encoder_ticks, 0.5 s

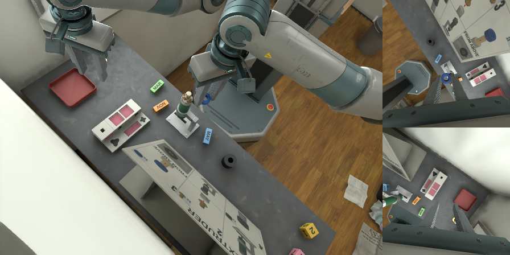R joints 51 -4 22 68 -21 -114 -41, 729 -326 985, 0 0 -100, 34 -94 0, 44. L joints 65 5 -71 84 63 -103 134, 602 -61 1013, 0 0 -100, 89 -46 0, 30. Torso joints 869. Camera 919 11 1543, -39 -8 -92, -59 78 18
2624,2007,2298,2822,1813,749,1585,44,2792,2106,1241,3007,2763,882,3576,30,869

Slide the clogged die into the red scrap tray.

2624,2007,2298,2822,1812,749,1585,44,2816,2207,1200,3071,2818,919,3368,25,869
